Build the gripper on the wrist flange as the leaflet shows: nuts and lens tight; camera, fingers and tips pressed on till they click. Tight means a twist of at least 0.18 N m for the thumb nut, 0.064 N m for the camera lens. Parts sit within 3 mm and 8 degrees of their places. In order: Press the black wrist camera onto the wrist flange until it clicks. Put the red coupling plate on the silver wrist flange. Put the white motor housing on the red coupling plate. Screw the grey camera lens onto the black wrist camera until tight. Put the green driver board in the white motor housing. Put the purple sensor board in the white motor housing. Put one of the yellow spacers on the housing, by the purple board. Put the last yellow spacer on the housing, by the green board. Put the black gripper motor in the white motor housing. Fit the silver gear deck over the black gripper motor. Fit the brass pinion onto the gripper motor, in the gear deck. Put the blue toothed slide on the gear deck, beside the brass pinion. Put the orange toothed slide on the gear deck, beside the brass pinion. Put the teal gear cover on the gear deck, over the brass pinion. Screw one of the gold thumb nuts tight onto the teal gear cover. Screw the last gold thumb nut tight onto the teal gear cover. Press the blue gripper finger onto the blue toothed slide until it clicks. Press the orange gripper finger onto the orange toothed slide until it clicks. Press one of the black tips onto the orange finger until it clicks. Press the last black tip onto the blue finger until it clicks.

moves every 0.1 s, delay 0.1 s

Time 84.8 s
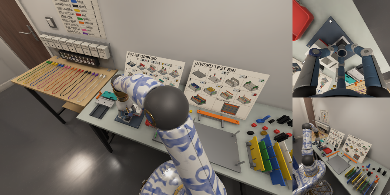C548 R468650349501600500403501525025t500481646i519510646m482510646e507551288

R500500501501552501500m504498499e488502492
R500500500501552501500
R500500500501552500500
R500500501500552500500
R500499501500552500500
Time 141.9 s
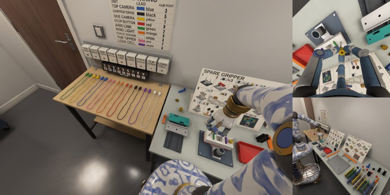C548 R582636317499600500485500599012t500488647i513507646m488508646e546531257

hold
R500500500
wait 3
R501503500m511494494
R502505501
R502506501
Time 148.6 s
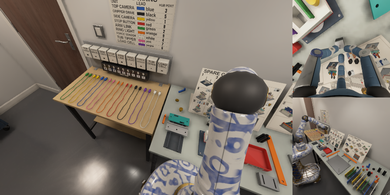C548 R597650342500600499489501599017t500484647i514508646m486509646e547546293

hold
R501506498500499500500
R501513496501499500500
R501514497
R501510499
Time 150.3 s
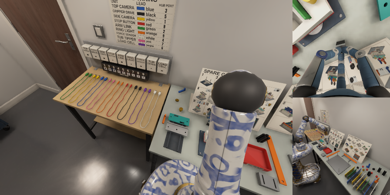C548 R597655341500600500488500599000t500493647i508504647m492504647e548547295

Rt500508495i487494492m513492492
Rt500508494i487494492m514493491
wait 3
R500494499
R500487499
R500478500
R500474500
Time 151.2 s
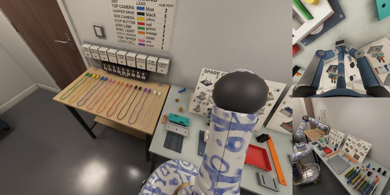C548 R597653341500600500488500599000t500493645i507503647m493504647e547546294

R500482500
hold
hold
hold
R499490487500497501500
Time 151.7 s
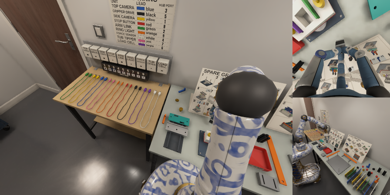C548 R597646341500600500488500599000t500493645i507503647m493504647e547544290

R499481473501494501500
R498474463502490501500
R498473460502486501500
R497477457503485502500
R497486458503486502500
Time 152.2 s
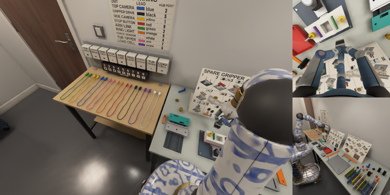C548 R596636327499600503474496597000t500493645i507503647m493504647e547535273

R498503466501490501500
R499517478500494500500
R499515490
hold
R500500499
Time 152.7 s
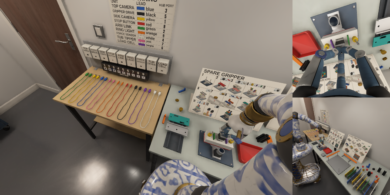C548 R595638312497600507459492591000t500493645i507503647m493504647e549532259

hold
hold
hold
hold
R500501501500499500500
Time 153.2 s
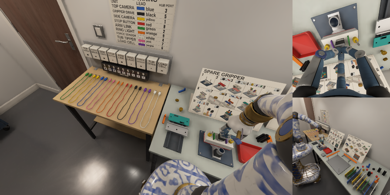C548 R595638312497600506459493591000t500493645i507503647m493504647e549532259

R499503501501498499500
R499503501
R500503500
R500505500
R500505500
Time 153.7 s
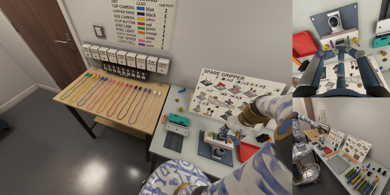C548 R595640313497600507458492590000t500493645i507503647m493504647e549532260

hold
hold
R500500500
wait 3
R500496500
R500492500
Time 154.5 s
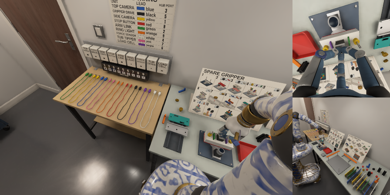C548 R595641313497600507458492590000t500493645i507503647m493504647e549532261

R500491500
R500493500
R500496500
hold
hold
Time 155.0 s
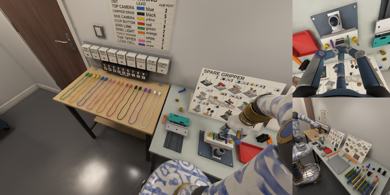C548 R595638313497600507458492590000t500493645i507503647m493504647e549532258

hold
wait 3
R501501501
R502503501500501501500
R502503501
R501503500
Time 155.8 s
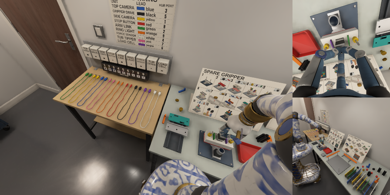C548 R595639313497600507458492590000t500493645i507503647m493504647e549532260

R500504500500501500500
R500505500
R500504500
Rt500502501i497500499m502500499
Ri495500498m503499499
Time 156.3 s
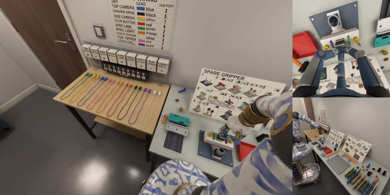C548 R596640313497600507459492591000t500493646i508503646m493504646e549532261

Rt500504501i493499497m505499498
Rt500504500i491498495m507497496
Rt500503499i489496494m509495495
R499503502t500502497i487494492m511493493
R499500502
R500496501
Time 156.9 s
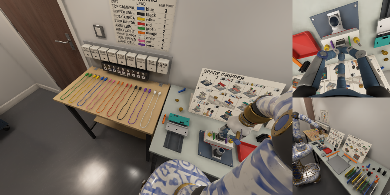C548 R595640313497600507459492591000t500494646i508505646m493505646e549532261

R500494500t500502499i497498499m504498499
R500493500t500504498i495497498m506498497
Rt500506498i493497497m509497496
Rt500507497i491496496m511496494
Rt500508497i489495494m513495493
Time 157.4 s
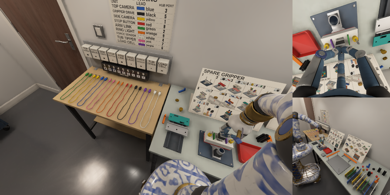C548 R595637313497600507459492591001t500493646i508504647m492504647e549532259

Rt500508496i487494492m515494491
hold
hold
Rt500500499i497499498m502498498
Ri495498497m504496497
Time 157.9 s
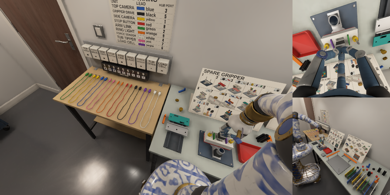C548 R595638313497600507459492591000t500494646i508504647m493505647e549532259

Rt500501498i493497495m506495496
Rt500503497i490496494m509494494
Rt500506497i489496493m512494493
R500500500498501500500t500508497i488495493m514494493
R500501500496502500500
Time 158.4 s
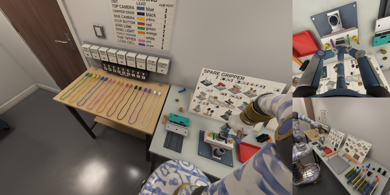C548 R595638313497600507459492591001t500492645i507504646m492503646e549532259

R500502500
R500503500499501500500t500502499i498499499m503500498
R500503500t500503499i496499499m505500497
R500503500t500504498i494498498m508500495
R500504500t500506498i491497497m510498494
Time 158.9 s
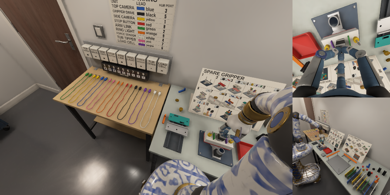C548 R595639313497600503461496592002t500492646i508504646m492504647e549532262

R500505500t500507497i489495495m512496493
Ri487495493m513494493
hold
hold
R500499501
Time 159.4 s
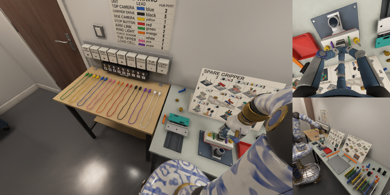C548 R595640313497600503461496592000t500493646i508504647m493505646e549533263

R500496501
R500494500
R500493500
hold
R500498500
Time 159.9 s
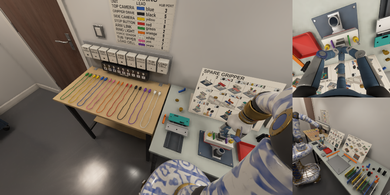C548 R595638313497600503461496592000t500493646i508504647m493505646e549532261

hold
hold
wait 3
R500501499498499501500
R499502499495498502500
R499502500496499501500
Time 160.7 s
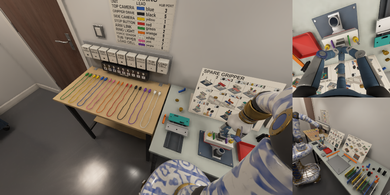C548 R595638313496600502461496592000t500493646i508504647m493505646e549532262

R499502500e497501507
R500503499e497501505
R500504500
R500504500
R500504500
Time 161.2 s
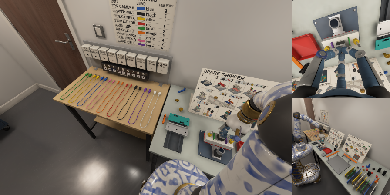C548 R595640312495600499460499592000t500493646i508504647m493505646e548533266

R500503500
hold
hold
hold
R500508500
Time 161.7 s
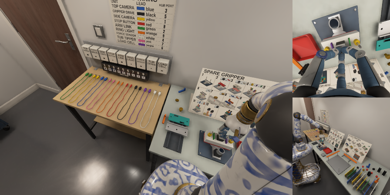C548 R595641312495600499460499592000t500493646i508504647m493505646e548533267

R500515500
R500513500
R500508500
hold
R500501500
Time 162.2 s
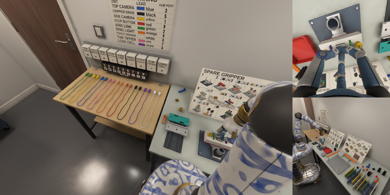C548 R595647312495600499460499592000t500493646i508504647m493505646e548535271

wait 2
Rt500500499i498499499m501498500
Rt500500499i499500500m501499500
Rt500499500i500501500m500501500
Ri501501499m500501499
Rt500499500i501501499m499501499
Rt500498500i502501500m498501500
Rt500495500i503502500m496502500
Rm496503500
Rt500496500
Rm499501500
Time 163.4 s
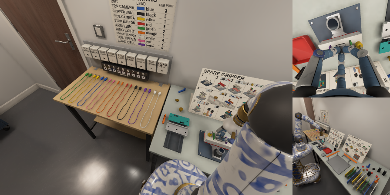C548 R595647312495600499460499592010t500488646i512507647m489507646e549535271

hold
R500496500t500499501m500499501
R500491500t500501499i497498498m501498499
R500486499t500505498i492495496m506496497
R500484500t500500501i500500501m500500501
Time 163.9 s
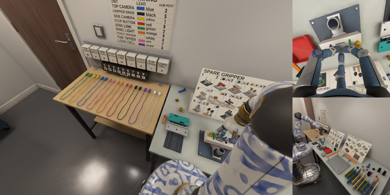C548 R595644312495600499460499592010t500487646i511506646m488507646e548534270

R501489500i503502502
Rt500498501
Rt500499500
hold
R498499501t500498500i502501500m498501500
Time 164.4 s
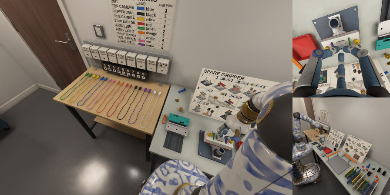C548 R595641312495600499460499592012t500486647i512507647m488507647e548533266

R489491505500502500500t500492500i507504500m493504500
R478483509500504500500t500487500i511506500m489506500
R471478512500509499500t500484500i514508500m486508500
R468477514500514499500t500483500i516509500m484509500
R466482514500516499500t500483500i516510500m484510500
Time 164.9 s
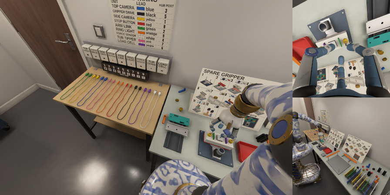C548 R585633317496600499469500595041t500470647i524514647m476514647e547532259

R466491514499516500500t500483500i516510500m484510500
R467505515500516500500t500483500i516509500m484509500
R468517515500517499500t500485500i514508500m486508500
R468522513500517499500
R469523513500517500500
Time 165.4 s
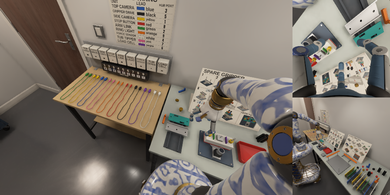C548 R567634325499600499500501600095t500444647i548528647m453528647e545531257

R470523513501516500500
R469524513501516499500
R469526513501516499500
R469528514501514500500e480509524
R473528512501508500500e480510523
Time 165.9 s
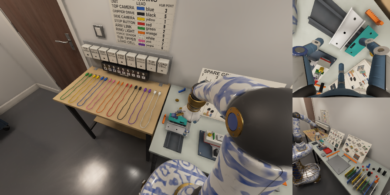C548 R550648332500600499530501595100t500442647i550529647m450529647e538534268

R480524508501504500500e485508520
R490514504e493504511
R498505501501500501500
hold
hold
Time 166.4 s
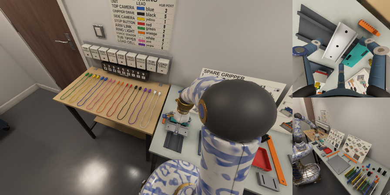C548 R543657335500600499536500593100t500442647i550529647m450529647e531537277

hold
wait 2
R502506499
R503513498
R503514499
R501511499
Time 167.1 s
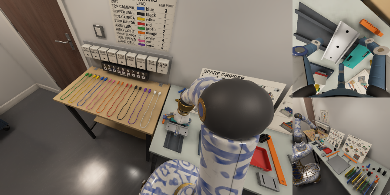C548 R544659334500600500536500593100t500442647i550529647m450529647e531538279

hold
R500501500
hold
hold
Rt500513500i492495500m508495500
Rt500521500i490494500m509494500
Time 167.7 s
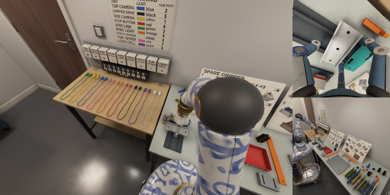C548 R544662334500600500536500593100t500442647i550529647m450529647e531539281

hold
hold
Rt500512498i496496499m505497499
Rt500517496i495494499m507495499
Rt500521494i493492498m508493498
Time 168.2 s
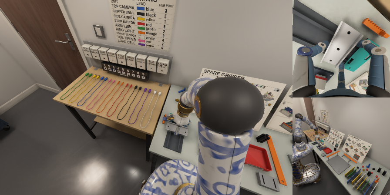C548 R544662334500600500536500593079t500458647i542526647m457526647e531539281

Rt500522494i492489498m508490498
Rt500523493i491486498m508486498
Rt500523493i490483498m508482498
hold
hold
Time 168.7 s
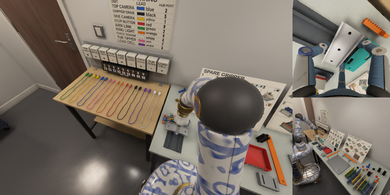C548 R544662334500600500536500593076t500461647i541527646m459527646e531539281

R501495499
R503488498
R508479497
R513470495500501500500
R518463493
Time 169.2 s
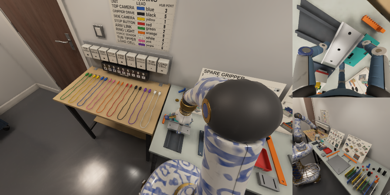C548 R547655333500600500536500593076t500461647i541527646m459527646e533537277

R523460491
R528462490
R533466488t500503499i499494500m501494500
R538475486t500505499i498491500m502492500
R542482484t500508499i497489500m503489500
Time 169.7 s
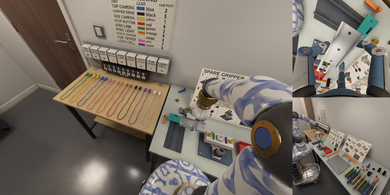C548 R561636328499600501536500593077t500458647i542526647m458526646e542532261

R544490483t500513499i496488500m504488500
R546496482t500518497i495488499m505487499
R546500482499500500500t500523495i494488498m506488499
R545502483
R537507486
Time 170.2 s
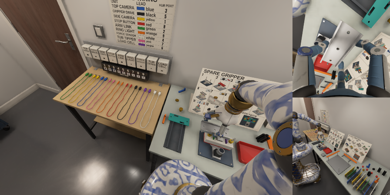C548 R585633318499600500536500593076t500457648i541523647m458523647e546531257

R528510490t500510497i499500499m502500499
R515507494499501499500t500514496i498500499
Rt500517495m503499498
R501499500t500519494i496494499m503494498
Rt500519494i495489499m504489498
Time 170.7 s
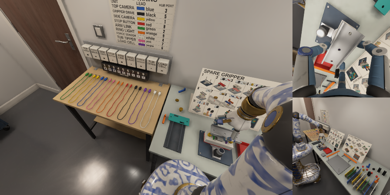C548 R595636314499600499537501593077t500462646i542529646m459529646e547532263

Rt500519495i494483499m505483499
hold
hold
R499503499501499500500t500502500i499493500m502493501
R499505498503498500500t500504500i499490500m503491501
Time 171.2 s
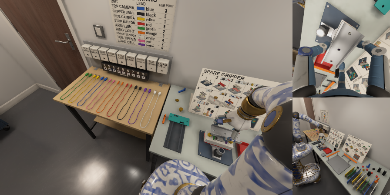C548 R595636314499600500537501593076t500460647i541527646m458527646e547532263

R500505498t500507500i498487500m504488502
R500504499t500513499i497487500m504487501
R500503500t500519496i495488499m504487499
R500503500t500525493i494490498m503488497
hold
R500503500t500508498i498501499m500500498
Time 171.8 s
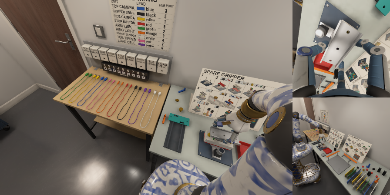C548 R595638314500600502535498594076t500457648i542522647m460523648e548532263

Rt500512497i498501499
Rt500516496i497500500
Rt500519495i497496500m501495499
Rt500520495i498492501m502491500
Rt500520495i498486501m503486501
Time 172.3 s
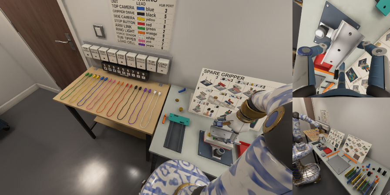C548 R595638314499600502535498594077t500461646i540529646m458528646e548532263

R500497500
R500495500
R500494500
R500494500
R500496500
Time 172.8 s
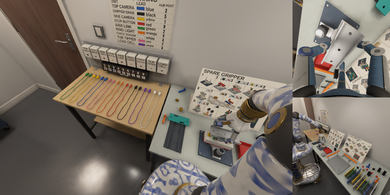C548 R595637314500600502535498594076t500461647i540528648m458527647e548532262

R500498500
hold
hold
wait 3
R500501500499500501500
R500503501
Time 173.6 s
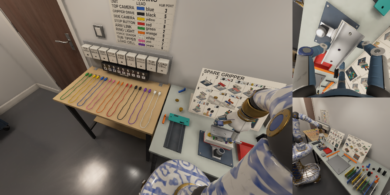C548 R595636314499600502535499594076t500461647i540528648m458527647e548532261

R500505501
R499504500
R500502500
R500501500
R500501500
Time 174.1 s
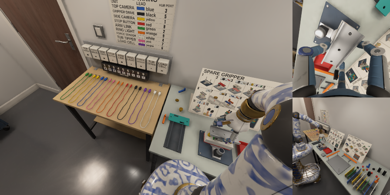C548 R595638314499600501535499594076t500461647i540528648m458527647e548533264

hold
hold
hold
R500502500
R500504500
R500505500e497502507
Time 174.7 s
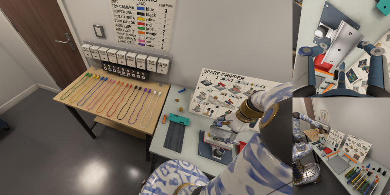C548 R595640314499600501535500594076t500461647i540528648m458527647e548533264

R500505500
R500503500500499500500
hold
hold
hold
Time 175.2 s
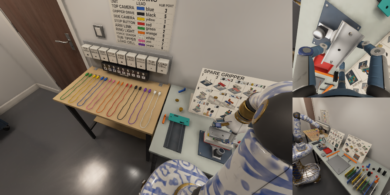C548 R595641314498600501535500594076t500461647i540528648m458527647e547533267

hold
R500506500
R500512500
R500512500
R500507500
R500503500
